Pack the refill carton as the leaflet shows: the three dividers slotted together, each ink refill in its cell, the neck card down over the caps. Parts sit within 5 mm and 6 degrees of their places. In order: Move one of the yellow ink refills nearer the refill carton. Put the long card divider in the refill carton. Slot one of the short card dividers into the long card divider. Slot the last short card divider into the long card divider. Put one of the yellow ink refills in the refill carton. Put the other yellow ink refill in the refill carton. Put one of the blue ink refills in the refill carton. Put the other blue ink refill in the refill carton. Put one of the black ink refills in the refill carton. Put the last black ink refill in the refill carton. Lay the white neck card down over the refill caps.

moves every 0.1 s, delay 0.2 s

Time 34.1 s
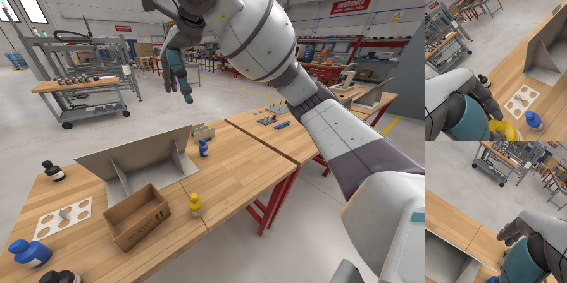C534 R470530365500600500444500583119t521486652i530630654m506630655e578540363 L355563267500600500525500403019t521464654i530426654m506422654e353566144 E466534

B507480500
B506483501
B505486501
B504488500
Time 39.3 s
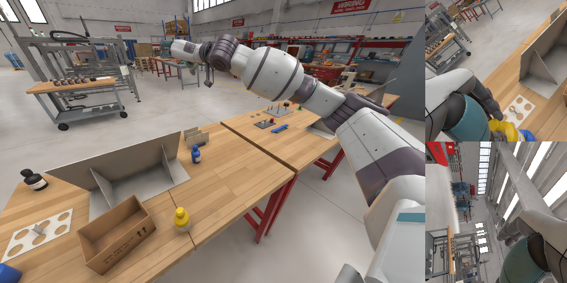C534 R461520431468550581416446499119t521486652i530630654m506630654e602542353 L355563267500600500525500403019t522463653i530425655m506422654e352566143 E466534

R514527508470515499500e487491506
R514523504473515499500e489491505
R513522500475514499500e490490504
R513518497477513499500e490491504
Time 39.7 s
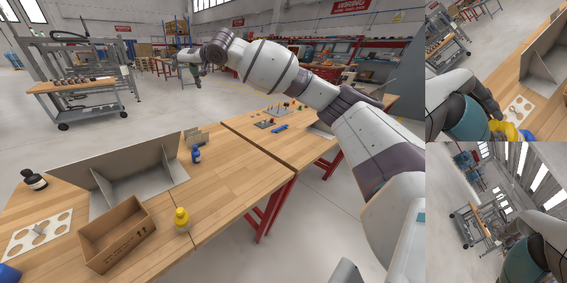C534 R467533435482580557420455540119t521486652i530630654m506630654e598539355 L355563267500600500525500403019t522463653i530425655m506422654e352566144 E466534

R512514495478512498500e492492503
R511515493480512497500e492493503
R510509493483511498500e492492503
R509508493485510498500e494494502
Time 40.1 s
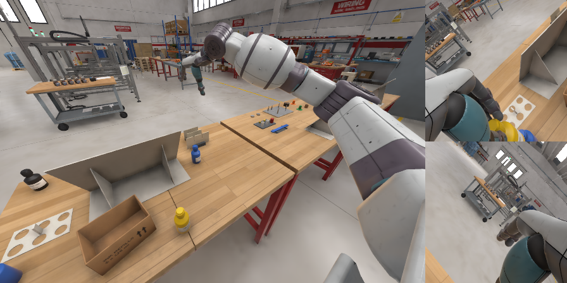C534 R473541432492595531429473565119t521486652i530630654m506630654e595535356 L355563267500600500525500403019t522463653i530425655m506422654e352566144 E466534

R509507493487508498500e494494502
R507505493489507497500e493492502 Lt500484495i499507497
R506504494490506498500
R505504494492505498500
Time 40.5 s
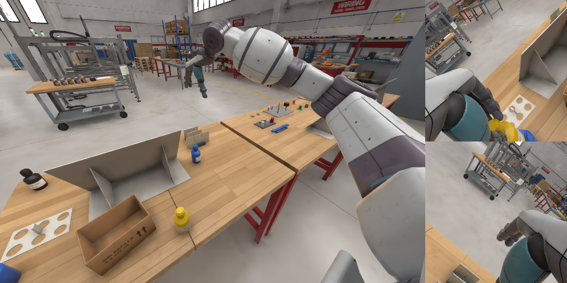C534 R477544428497599512438489578119t521486652i530630654m506630654e593533357 L355562267500600500525500403019t522463653i530425655m506422654e352565143 E466534

R504503495494504498500
R502501497496502499500
R501500499
R501500500499501500500
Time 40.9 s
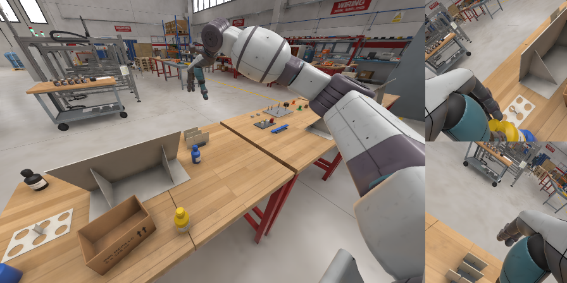C534 R479546426500600501443499582119t521486652i530630654m506630654e591533358 L355563267500600500525500403020t522464653i530425654m506422654e352566143 E466534

hold
hold
R500502500t500501500
R500505501i500499501m500498500
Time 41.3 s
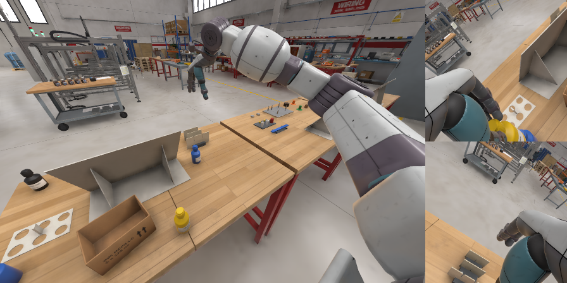C534 R479546426500600500444500583119t521486652i530630654m506630654e591533358 L355563267500600500525500403020t522464653i530425654m506422654e352566143 E466534

R500511504t500504501i500497501m500497500
R499515506t500505501i500499500m500499500
R497521508t500505501i500497500m500496500
R496524509t500505501i500497500m500495500
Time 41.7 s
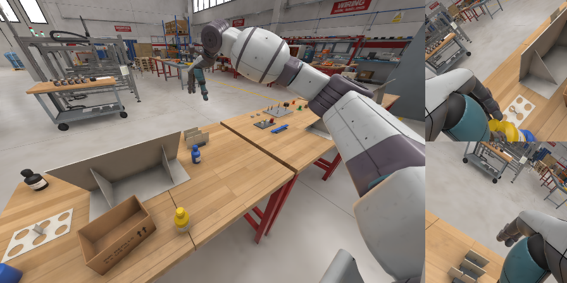C534 R479549426500600500444500583118t522489652i530627655m506628654e591534358 L355563267500600500525500403020t522464653i530425654m506422654e352566143 E466534

R497527510t500505500i500500499m500495500e499507501
R497526511t500505500i500501498m500494500e499506501
R497527511t500504500i500499498m500495500
R497528511t500505500i500496498m500494500
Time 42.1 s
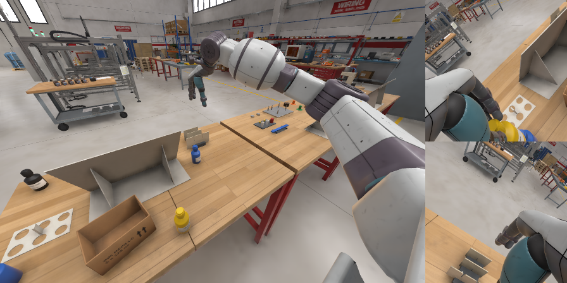C534 R477559430500600500444500583104t522496653i529619657m506623654e590537358 L355563267500600500525500403020t522464653i530425654m506422654e352566144 E466534

R497530510i500494499m500493500
R496531510t500505500i500492500m500494500
R495530511t500507500i500495500m500493500
R496528511i500495500m500494500e496508501
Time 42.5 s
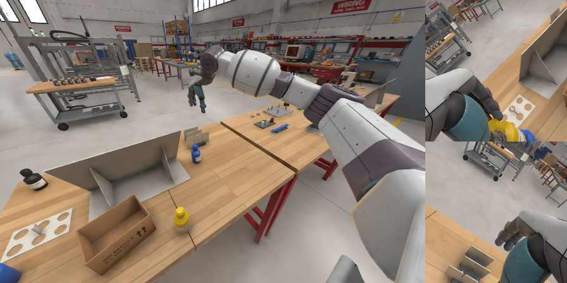C534 R476570434500600500444500583092t522502653i529614655m506615654e589541359 L355562267500600500525500403020t522464653i530425654m506422654e352565144 E466534

R495528510t500507500i500496500m500492500e494507502
R494527509t500508500i500494500e494506502
R495529509t500510500i500492500m500493500e495510501
R497526510t500510500i500491500m500494500
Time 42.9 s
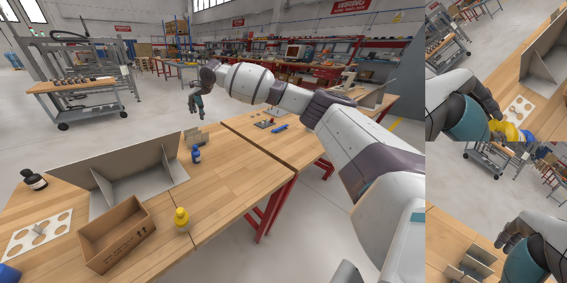C534 R474582439500600499444500583076t522510653i529607655m506606654e586545360 L355563267500600500525500403020t522464653i530425654m506422654e352566144 E466534

R498525508t500509500i500490500m500492500
R499525506t499502500i500495500
R500522504t499502500i500495500m500495500
R501521503t500504500i500495500m500495500
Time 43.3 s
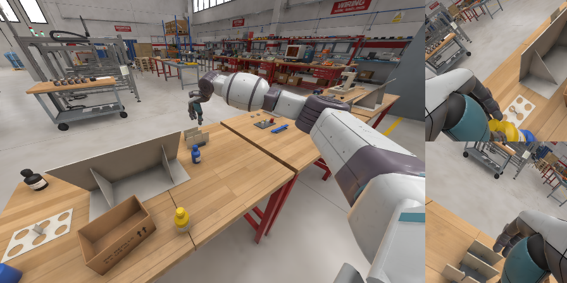C534 R473593442500600499444500583055t522521653i529596655m506598654e585549360 L355563267500600500525500403020t522464653i530425654m506422654e352566143 E466534

R501519502t500503500i500495500m500495500
R501519501t500505500i500495500m500495500
R501518500t500504500i501495500m500495500
R500516499t500505500i501495500m500495500
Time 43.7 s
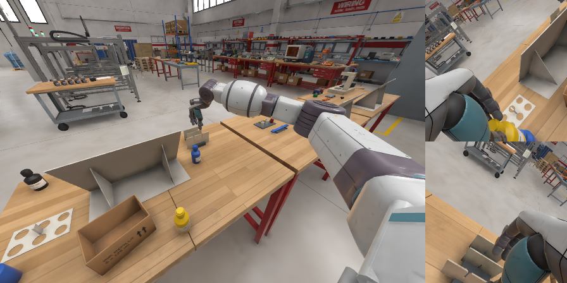C534 R473601443500600500444500583046t521524654i529590655m506591654e585552360 L355563267500600500525500403020t522464653i530425654m506422654e352566143 E466534

R500513499t500505500i500495500m500495500e499501501
R500512500t500505500i500496500m500495500
R501508501t500505500
R500505501t500506498i500496499
